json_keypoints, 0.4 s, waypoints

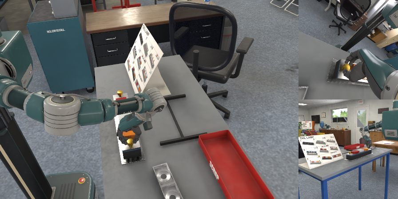R 516 -209 93, 1 1 -100, -99 15 -1, 19, tips 17 31 123, 24 65 125, 5 65 124, -10 43 56, -22 42 51. Base. Camera 569 -887 828, 4 78 -62, 99 -9 -5
{"arm": {"points": [514.7, -210.4, 212.6, 535.0, -212.3, 92.7, 496.6, -206.6, 92.4], "thumb": [17.5, 31.4, 122.6], "index": [24.1, 65.2, 124.5], "middle": [5.4, 65.1, 123.8], "ring": [-10.0, 43.1, 55.8], "little": [-22.0, 42.1, 51.0]}, "base": [0.0, 0.0, 0.000]}

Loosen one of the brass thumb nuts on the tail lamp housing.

{"arm": {"points": [515.0, -207.3, 212.1, 525.7, -202.6, 92.0, 503.3, -212.3, 92.1], "thumb": [18.2, 59.2, 110.6], "index": [22.2, 53.0, 120.6], "middle": [5.4, 54.1, 119.7], "ring": [-10.1, 43.3, 55.7], "little": [-21.3, 41.3, 51.6]}, "base": [-0.1, -0.1, 0.000]}
